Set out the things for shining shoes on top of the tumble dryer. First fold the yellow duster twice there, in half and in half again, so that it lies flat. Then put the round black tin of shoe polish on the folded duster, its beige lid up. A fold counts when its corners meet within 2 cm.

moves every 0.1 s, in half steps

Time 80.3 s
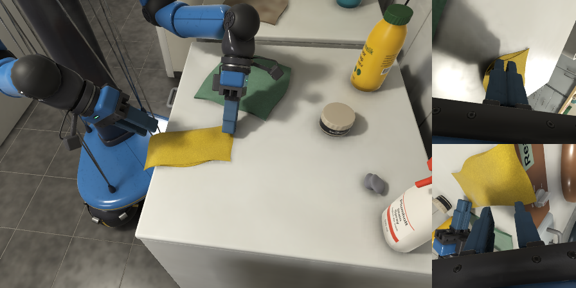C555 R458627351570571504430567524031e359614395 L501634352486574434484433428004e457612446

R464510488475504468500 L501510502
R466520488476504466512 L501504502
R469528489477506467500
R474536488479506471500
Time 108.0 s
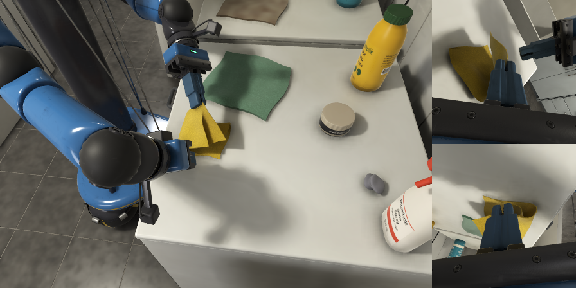C555 R482626330532581549406534504004e404587354 L485618358523538410430443458002e432613478

L478492507483498470500
L477492508484500472500
L475494509486500471500
L474496507488502470500
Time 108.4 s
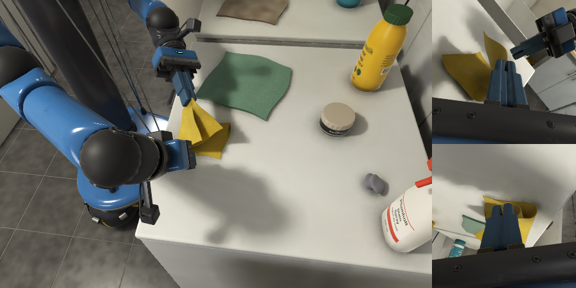C555 R482626330532581549406534504004e404587354 L480616360531522407419456463002e430611487

L472496508492504469500
L474500507496504472500
L479500504497502481500
L489500502
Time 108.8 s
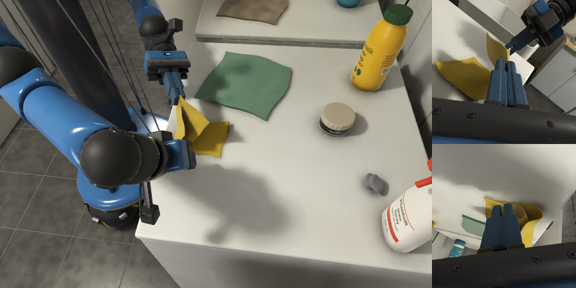C555 R482626330532581549406534504004e404587354 L475616361532511406410471466002e431609492

hold
hold
hold
hold
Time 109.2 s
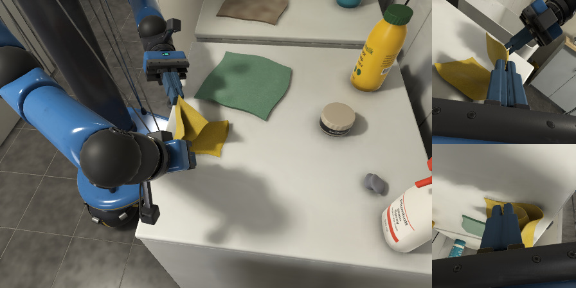C555 R482626330532581549406534504004e404587354 L475616361532511406410472466002e431609493

L500500500501500497500
hold
hold
hold
